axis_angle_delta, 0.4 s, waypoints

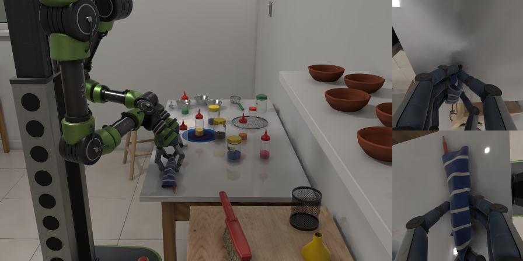R 310 17 25, 18 -31 -93, -98 -4 -18, 22, tips 0 -21 146, 12 19 147, -12 19 147. L 299 114 30, 14 -35 -93, 99 10 11, 0, tips 0 7 143, 12 -7 145, -12 -8 146. Base. Camera 507 -1347 728, -7 93 -37, 100 7 -1

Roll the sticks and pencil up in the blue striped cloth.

right position: 0.6 0.0 0.0; rotation: 0.57 0.82 0.04 2.5; gripper: 3.2; thumb: 0.0 -0.5 0.0; index: 0.0 0.5 0.0; middle: 0.0 0.5 0.0
left position: 0.0 0.0 0.0; rotation: -0.76 -0.48 -0.44 0.4; thumb: 0.0 -0.2 -0.1; index: 0.0 0.2 -0.1; middle: 0.0 0.0 0.0
base: 0.0 0.0 0.0
